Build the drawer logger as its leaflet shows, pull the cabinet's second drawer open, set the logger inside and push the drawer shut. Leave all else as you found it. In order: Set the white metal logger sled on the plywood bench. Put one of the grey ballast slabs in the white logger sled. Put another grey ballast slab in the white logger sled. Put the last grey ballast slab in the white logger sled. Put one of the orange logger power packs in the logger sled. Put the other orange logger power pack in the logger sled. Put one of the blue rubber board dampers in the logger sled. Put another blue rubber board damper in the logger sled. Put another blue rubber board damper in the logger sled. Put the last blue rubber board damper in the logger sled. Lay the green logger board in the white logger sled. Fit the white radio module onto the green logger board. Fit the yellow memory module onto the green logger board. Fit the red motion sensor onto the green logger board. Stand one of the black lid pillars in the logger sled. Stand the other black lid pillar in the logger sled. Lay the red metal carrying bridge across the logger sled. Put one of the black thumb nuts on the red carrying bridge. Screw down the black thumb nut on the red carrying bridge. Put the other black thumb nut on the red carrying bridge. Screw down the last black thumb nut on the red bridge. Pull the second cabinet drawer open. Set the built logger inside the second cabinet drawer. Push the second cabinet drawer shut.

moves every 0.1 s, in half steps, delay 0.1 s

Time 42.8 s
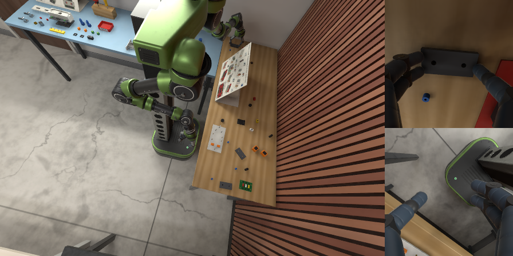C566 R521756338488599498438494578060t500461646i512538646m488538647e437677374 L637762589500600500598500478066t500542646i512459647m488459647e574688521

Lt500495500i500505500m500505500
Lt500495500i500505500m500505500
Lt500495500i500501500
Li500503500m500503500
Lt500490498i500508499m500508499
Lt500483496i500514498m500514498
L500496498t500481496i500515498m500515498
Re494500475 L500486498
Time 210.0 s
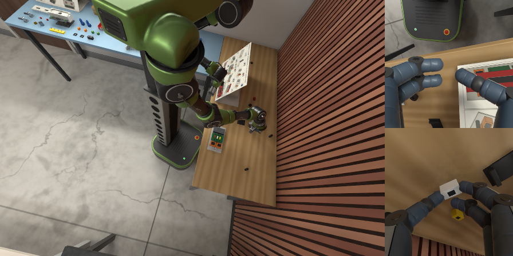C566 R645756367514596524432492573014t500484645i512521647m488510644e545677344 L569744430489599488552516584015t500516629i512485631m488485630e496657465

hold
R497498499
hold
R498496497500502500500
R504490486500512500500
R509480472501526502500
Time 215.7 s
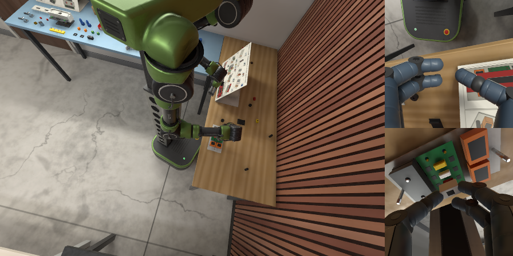C566 R576750349471596506447489416014t500484645i512520647m488510644e497689332 L568744430489599488552516584015t500516629i512485631m488485630e496657465

R501528502
hold
hold
hold
R500500500
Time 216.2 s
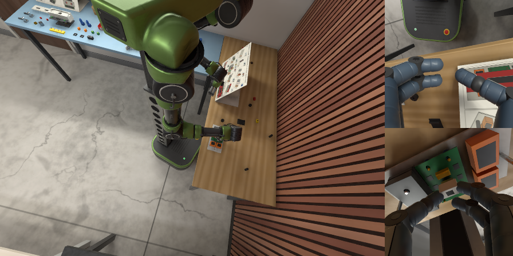C566 R577756349469595504447487416013t500484645i512518646m488510644e499689332 L568744430489599488552516584015t500516629i512485631m488485630e496657465

Ri500489496
hold
R500500500501502502500t500507498i500487496
R502502499506502506500t500508498m500499500
R503502498512502512500
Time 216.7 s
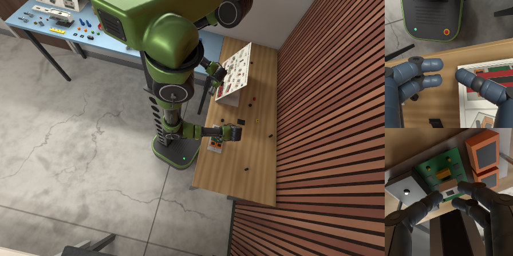C566 R577756349469595505447487416015t500483645i512519646m488510644e499689332 L568744430489599488552516584015t500516629i512485631m488485630e496657465

R503506498
R502508499i500487496
Rt500506498i500488496m500501500
Ri500489497m500502501
Rt500504499
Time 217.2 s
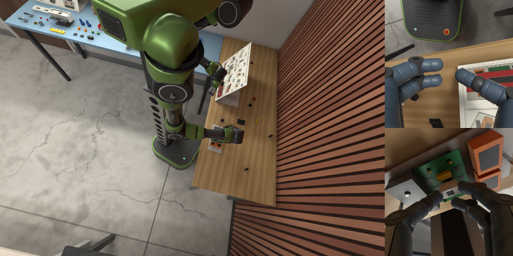C566 R578756349464593509447488416014t500483645i512520647m488510644e503689332 L569744430489599488552516584015t500516629i512485631m488485630e496657465

hold
Ri500489497
Ri500490497m500501500
hold
R497504502t500504499
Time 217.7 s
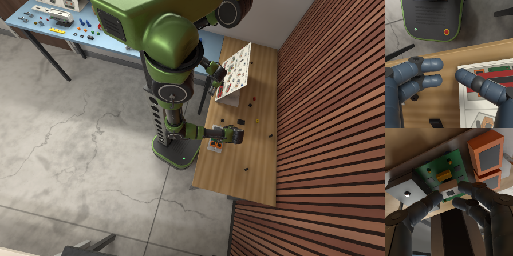C566 R577756349464593509447488416015t500483646i512520647m488512645e503689332 L568744430489599488552516584015t500516629i512485631m488485630e496657465

R497502502
hold
R498500501t500502499i500495499
Rt500501500i500500501
Rt500499500i500502500m500502500
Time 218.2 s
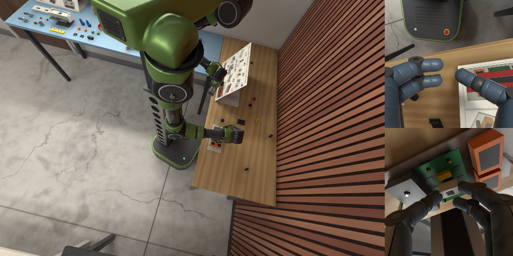C566 R577756349464593509447488416017t500482646i512521647m488512645e503689332 L568744430489599488552516584015t500516629i512485631m488485630e496657465

Rt500497500i500503500m500503500
Rt500496499i500503499m500505500
Rt500494500i500504500m500506501
Rt500496500i500502500m500507501
Ri500499500
R500494500m500504501
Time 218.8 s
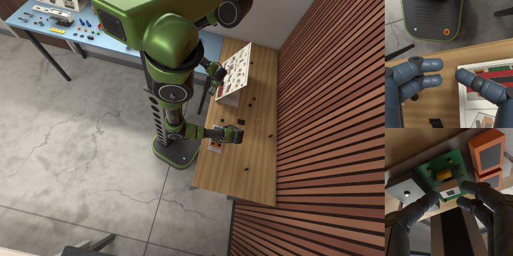C566 R577756349464593510447488416029t500477646i512525647m488519645e503689332 L568744430489599488552516584015t500516629i512485631m488485630e496657465

R499482498
R499472498498506497500t500505500i500495500m500497501
R498466497495518491500i500495500
R497470495489534481500t500505500i500495500m500496500
R496480493484550472500t500505500i500495500m500495500
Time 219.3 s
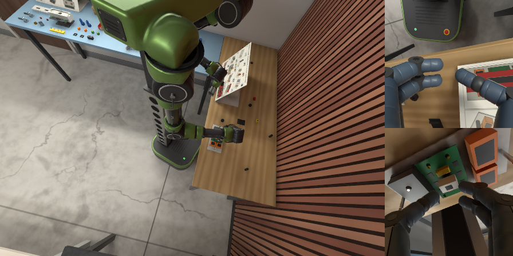C566 R577752349467594510442488419022t500480646i512520647m488519647e498689332 L569744430489599488552516584015t500516629i512485631m488485630e496657465

R496490493478560466500t500505500i500495500m500495500
R496498493476564463500t500505500i500495500m500495500
R496500493477560465500t500505500i500495500m500495500
R497500495482550469500t500505500i500495500m500495500
R498498497489536477500t500505500i500495500m500495500
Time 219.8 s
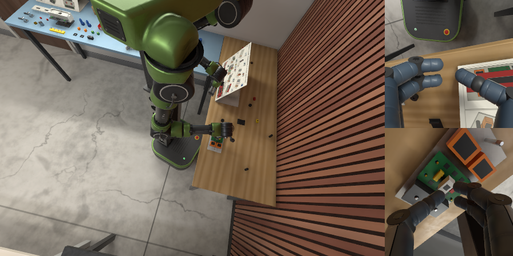C566 R577751347492600504413495450008t500488646i512513647m488512647e480687330 L568744430489599488552516584015t500516629i512485631m488485630e496657465

R499500498494520485500t500505500i500494500m500495500
R502500499t500505500i500494500m500495500
Rt500501500i500499500m500499500
Rt500506497i500495498m500495498
R500500500t500512494i500491496m500490496
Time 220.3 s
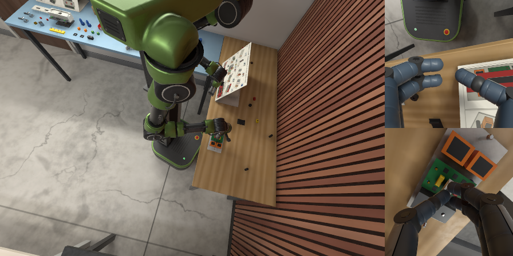C566 R577751347501600500408501461000t500494646i512506647m488507647e476686328 L568744430489599488552516584015t500516629i512485631m488485630e496657465

R498502501t500518490i500486493m500486493
R495510507t500516491i500487493m500487493
R492518514i500488494m500488494
R494524513
R496524509
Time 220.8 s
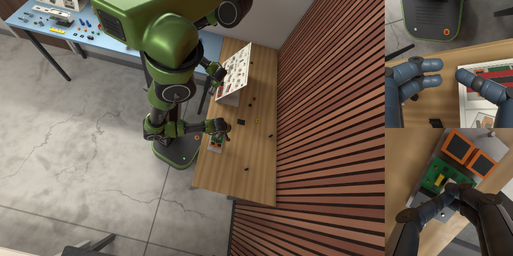C566 R577753348500600500408500461000t500499643i512503645m488503645e476686328 L568744430489599488552516584015t500516629i512485631m488485630e496657465

R499522503
R500522500
R499524498
R499526498
Rt500510495
